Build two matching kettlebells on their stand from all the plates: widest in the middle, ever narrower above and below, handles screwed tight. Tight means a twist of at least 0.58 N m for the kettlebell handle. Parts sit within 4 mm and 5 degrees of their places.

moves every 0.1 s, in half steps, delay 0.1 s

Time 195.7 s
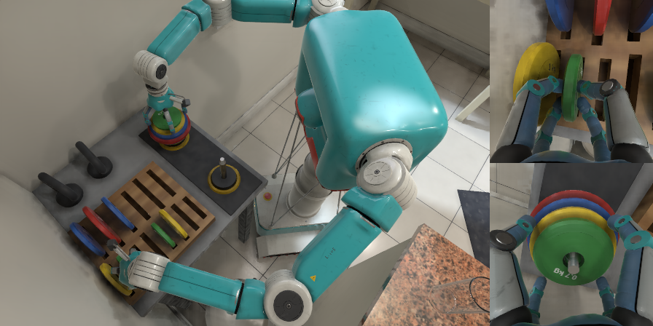C563 R440702398499600499409499459107t500439623i561500623m500560623r440500623e483642456 L427716280449585516494478597018t500516622i516500622m500484622r482500623e525670259

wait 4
R502498499
hold
R500498500
R500498500
hold
L501494497
R502490499 L501488497m499531477r535500473
R502480499 L501480497m499531477
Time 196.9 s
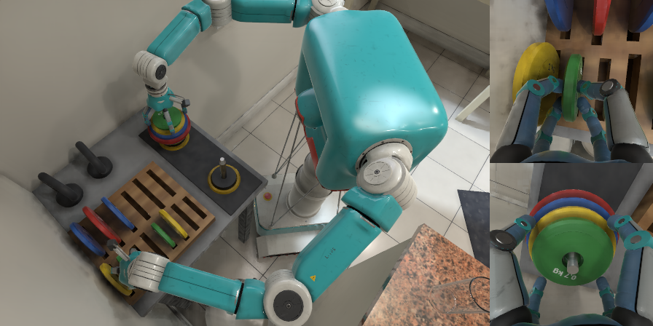C563 R440702398499600499409499459108t500439623i561500623m500561623r439500623e483642456 L427716280450585516494478597018t500515622i516500622m500484622r482500623e525670259

R503460501 L501472497m499531477
R504444500 L499462498m498531477
R509440491495500507500 L497458499m498531477
R514452479489500513500 L498460501m498531477
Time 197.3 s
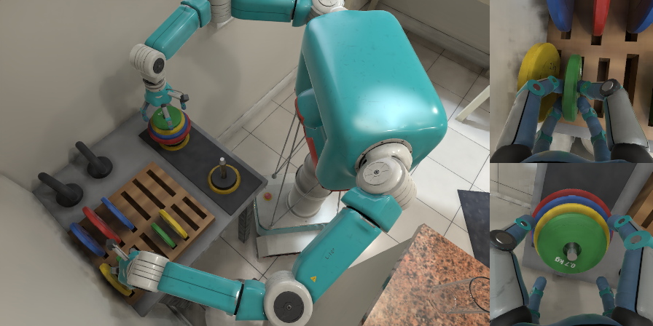C563 R440695398499600499409499459108t500439623i561500623m500561623r439500623e483639456 L427713280450585515493479597018t500515622i516500622m500484622r483500623e525669259

R515466474483498518500 L500454500m498531477
R515478469477498521500 L502450499m498531477
R516486466476498522500e505498531 L502442499m498531478
R518488466476498522500 L501436502m498530479
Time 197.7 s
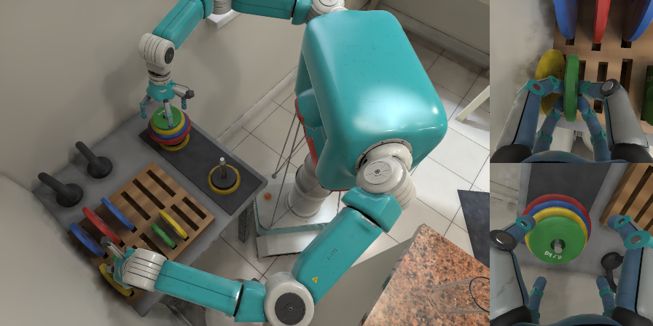C563 R442687392487598487410482460108t500439623i561500623m500561623r439500623e484636462 L427706280450585515493479597018t500515622i516500622m500484622r483500623e525665258

R520488465477498524500 L501428502m498530479
R521490466477500524500 L505434502m498530479
R520490465476500522500 L505430504i470501479m498530479
R520490465476498522500 L507432510i470501479m498530479r534501473
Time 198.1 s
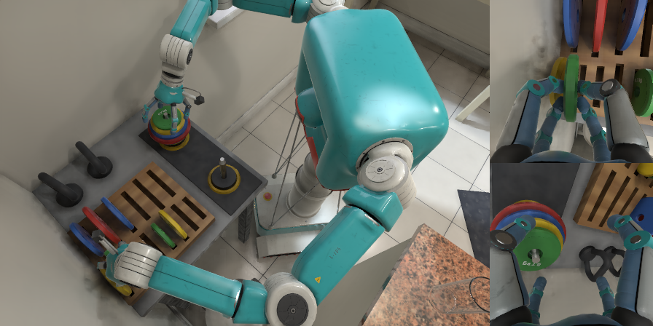C563 R445686384470591470416460464108t500439623i561500623m500561623r439500623e485637468 L427694280449585515493479597018t500515622i516500622m500484622r483500623e524659257

R518488466477498524500 L517440527i470501479m498530479r534501473e498488496
R518488466477498524500 L525450543i470501479m498530479r534501473
R520488465477498524500 L530462556i470501479m497530479r534501473
R520488465476498522500e501524502 L533466562i470501479m497530479r534501473
